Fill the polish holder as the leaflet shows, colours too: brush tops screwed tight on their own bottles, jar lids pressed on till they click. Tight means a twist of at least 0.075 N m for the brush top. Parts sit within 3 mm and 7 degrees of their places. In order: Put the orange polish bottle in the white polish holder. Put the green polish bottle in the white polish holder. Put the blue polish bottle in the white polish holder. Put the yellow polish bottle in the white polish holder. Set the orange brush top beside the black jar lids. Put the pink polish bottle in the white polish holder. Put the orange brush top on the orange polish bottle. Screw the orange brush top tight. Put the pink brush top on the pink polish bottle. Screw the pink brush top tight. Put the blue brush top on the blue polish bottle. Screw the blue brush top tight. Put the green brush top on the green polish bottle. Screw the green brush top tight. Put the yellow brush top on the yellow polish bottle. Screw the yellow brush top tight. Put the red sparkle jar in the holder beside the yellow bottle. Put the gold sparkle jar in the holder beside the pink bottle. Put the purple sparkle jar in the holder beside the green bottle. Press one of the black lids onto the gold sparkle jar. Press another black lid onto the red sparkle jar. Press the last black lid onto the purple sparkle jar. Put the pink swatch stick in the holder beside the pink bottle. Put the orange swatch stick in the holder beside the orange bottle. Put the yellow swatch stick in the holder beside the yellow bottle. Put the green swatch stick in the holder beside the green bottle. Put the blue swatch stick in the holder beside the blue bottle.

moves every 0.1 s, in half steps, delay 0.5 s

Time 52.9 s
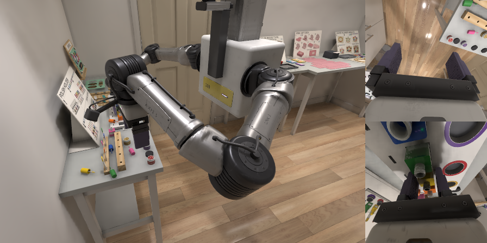C532 R406638501509597476594500535037e453567570 L467577362500600500452500588094e529565320

R491472482504550501500
R491486477506566499500e492492494
R489494476506572499500
R487498474506576499500
R489502476506576499500
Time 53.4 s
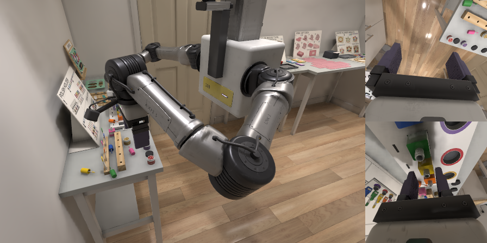C532 R406629500506597475597500525034e455565571 L467577362500600500452500588094e529565320

R489502476504576498500
R491500477505576497500
R491500477504576495500
R491500477504576495500
R491500477504576495500e474502466
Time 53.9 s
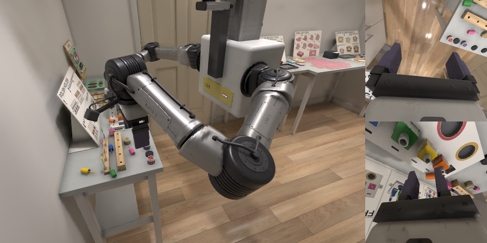C532 R403627494492598481592500462034e451565568 L467577362500600500452500588094e529565320

R492500475504576495500
R492500475502576494500
R493502476499574494500
R492506478499572494500
R494514479499566494500
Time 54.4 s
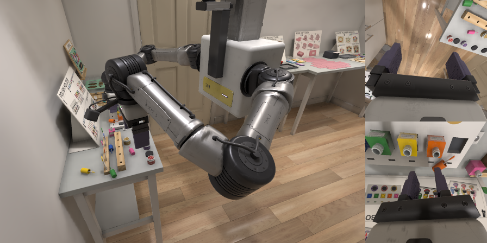C532 R400627487487599494540500409034e445567561 L468577362500600500452500588094e529565320

R495520483500550497500
R499522492501528498500
R500516497
R500506500500502500500
hold
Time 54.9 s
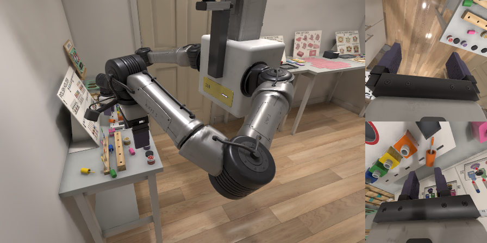C532 R398628481490600501483500402034e440570552 L467577362500600500452500588094e529565320

R500500500
hold
R500506500
R500514500
R503526500
R503536500e498504496
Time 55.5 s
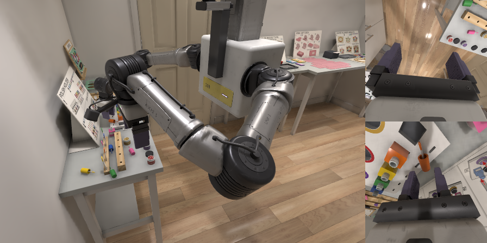C532 R398632480491600503470500405034e439572550 L467577362500600500452500588094e529565320

R502534501e500506497
R500524500e500506497
R500514500
hold
hold
R500500500498500499477
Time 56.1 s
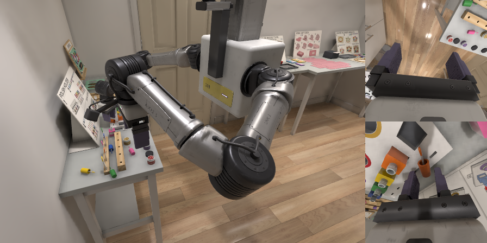C532 R398638480491600503470500405034e439573549 L468577362500600500452500588094e529565320

hold
R500500500500500500500
hold
hold
hold
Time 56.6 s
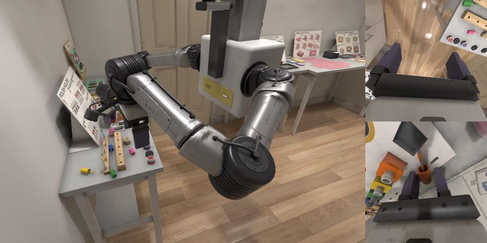C532 R398640480492600503470500405034e439574549 L467577362500600500452500588094e529565320

hold
hold
R500486500
R504474498
R517470488500508500500
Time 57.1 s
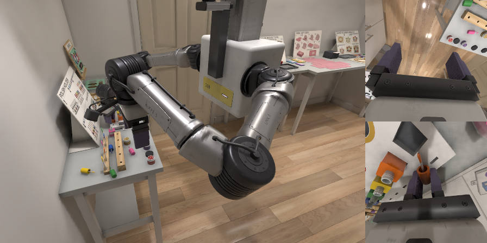C532 R398640480492600503470500405019e439574549 L467577362500600500452500588094e529565320

R537474476502518501500
R563482461502530501500
R582490451500538503500
R594498445500544503500
R594504445502544501500
R583518449502540501500e484520456
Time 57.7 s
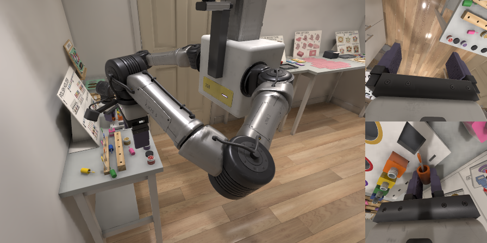C532 R402634478491600503464500407019e439572549 L467577362500600500452500588094e529565320

R567530459502532501500e489526457
R540534476500520500500e496526471
R519532490
R504518498500504500500
R500506500500502500500
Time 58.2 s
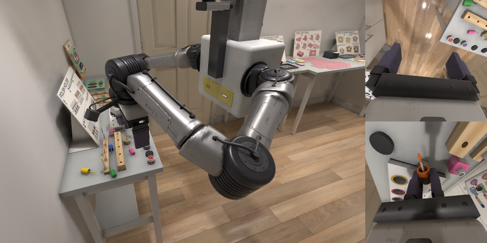C532 R426636463491599508431500428019e436577541 L467577362500600500452500588094e529565320

hold
hold
hold
R500504500
R500510500
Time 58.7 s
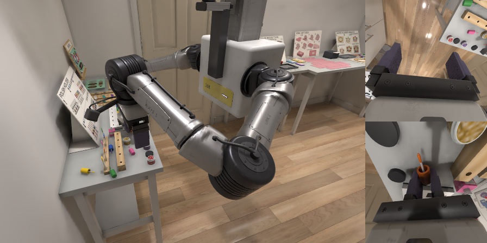C532 R430641461492599509426500433019e435581537 L467577362500600500452500588094e529565320

R500512500
R500512500
R499512502
R499512502
R500508500
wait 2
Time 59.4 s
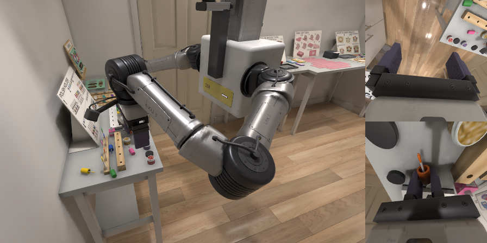C532 R430643461492599509426500432019e435582537 L467577362500600500452500588094e529565320

hold
R500500500502500501515
R500500500502500501513
hold
hold
hold
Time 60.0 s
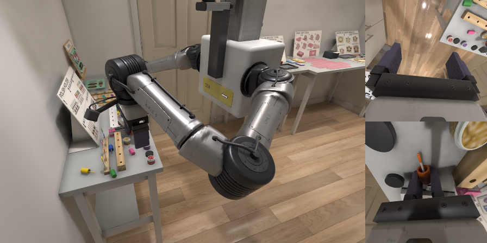C532 R430644461492599509426500432019e436583537 L467577362500600500452500588094e529565320

R500494500
R500482500
R498460499498500499500
R496438499498502499514
R485428496497506497500
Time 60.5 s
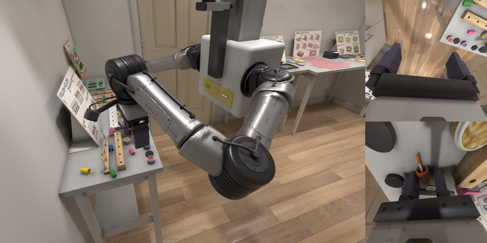C532 R430644461491599510426500432032e436583537 L467577362500600500452500588094e529565320

R471432492492512494500e493466505
R450452488486522489500
R433476484481530485500
R427496482480532486500
R431506480479530488500
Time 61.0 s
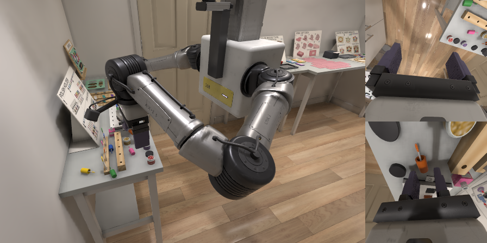C532 R428633461492599508425500434034e435579538 L467577362500600500452500588094e529565320

R449512484484522492500
R471516492491512495500
R487514497496506499500
R496508499
hold
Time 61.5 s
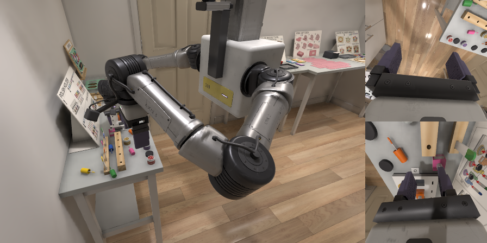C532 R412627456504600493411500454046e434576538 L467577362500600500452500588094e529565320

hold
R500510500500502500500
R502522501
R502536501500504500500
R500544500500504500500
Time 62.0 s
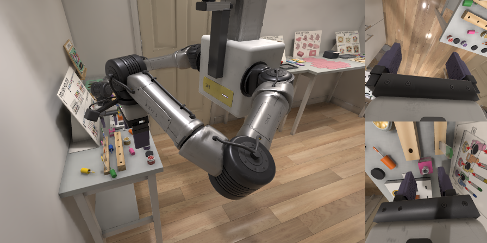C532 R408629455505599488408500460046e434578537 L467577362500600500452500588094e529565320

R500540500
R500528500
R500516500e498498499
Re498496499
hold
R502500501500500500478
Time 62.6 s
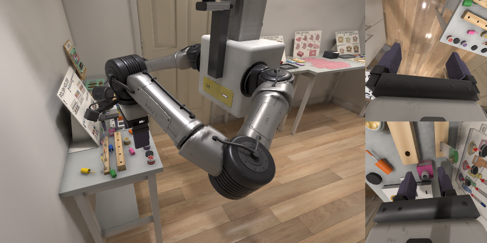C532 R408638455505599488407500462046e435582537 L468577362500600500452500588094e529565320

hold
hold
hold
hold
hold
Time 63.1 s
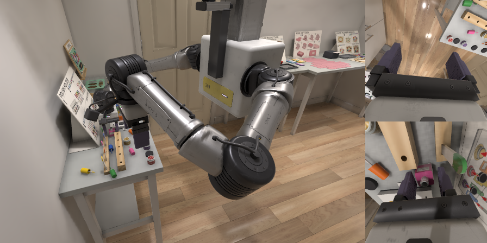C532 R408640455505599488407500462046e435582536 L467577362500600500452500588094e529565320

hold
hold
R500500500500500500494
hold
hold
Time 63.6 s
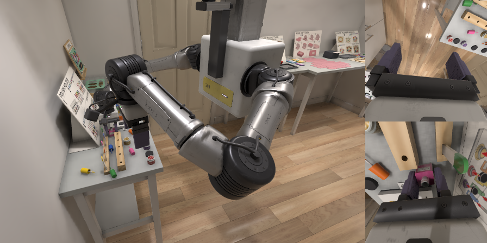C532 R408640456505599488407500462030e435582537 L467577362500600500452500588094e529565320

R500486500
R499472502500498500500
R499458507500484500500
R503454515500468500500
R507464524500448500500
R509482533500434500500
R509494536500426500500
R509498536501426498500e505486519
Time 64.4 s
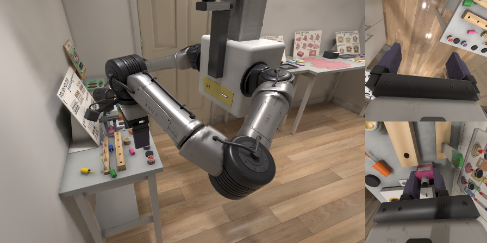C532 R408634457506599488411500455029e435580538 L467577362500600500452500588094e529565320

R509500536501424498500e505486517
R508498535500424500500e506488518
R508500538500426500500e506488518
R508502538500426500500e508494519
R508504535500430500500e507496516
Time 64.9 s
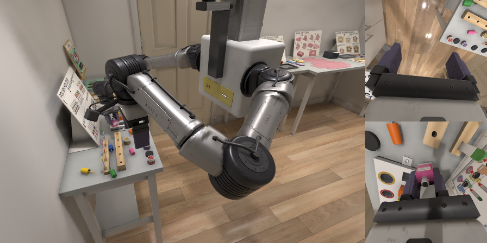C532 R411630464511599493447500415029e436576543 L468577362500600500452500588094e529565320

R506508531500436500500e505494512
R504512521500454500500e505500509
R503514513500474500500e503504505
R502512504500488500500
hold
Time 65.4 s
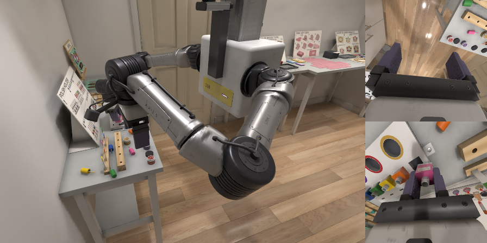C532 R413630474513599502517500401029e438574548 L468577362500600500452500588094e529565320

R500500500
hold
hold
R500504500
R498510499
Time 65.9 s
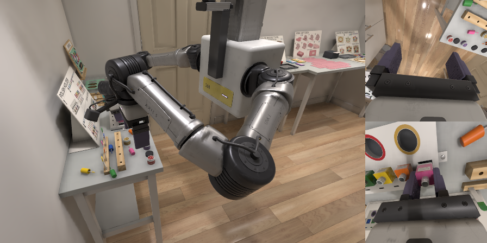C532 R413633477512599504535500406029e439574549 L468577362500600500452500588094e529565320

R498512499
R500512500502500501500
R500512500
R500512500
R500512500
R500510500
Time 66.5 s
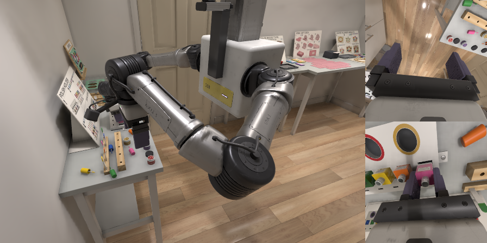C532 R413635477512599504535500406029e439574549 L467577362500600500452500588094e529565320

R500510500
R500508500
hold
hold
R500500500500500500515
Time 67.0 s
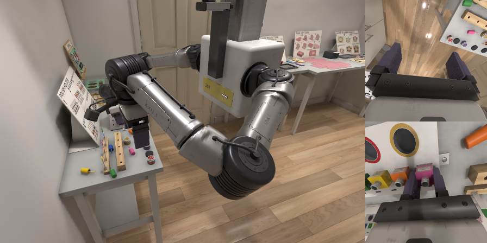C532 R413638477512599505535500406029e439576548 L467577362500600500452500588094e529565320

R500500500500500500508
hold
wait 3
R500498500
R500486500
R500472500
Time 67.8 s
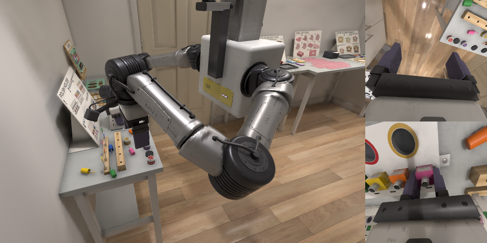C532 R413639477512599505535500406034e439576548 L467577362500600500452500588094e529565320

R500458500499498502500
R501454498499488502497
R508462494497468503507
R513474487495450506500
R517488483494438508500
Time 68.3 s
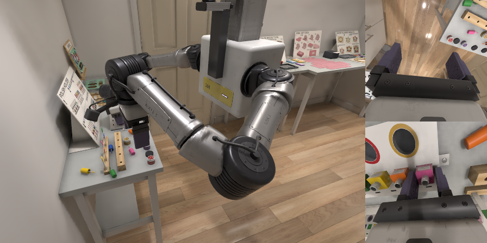C532 R413636477512599505535500406037e439575549 L468577362500600500452500588094e529565320

R518496481494432508500e497492497
R520500482494430508500
R518500481492430506500
R520502482491430505500
R521500481490430502500
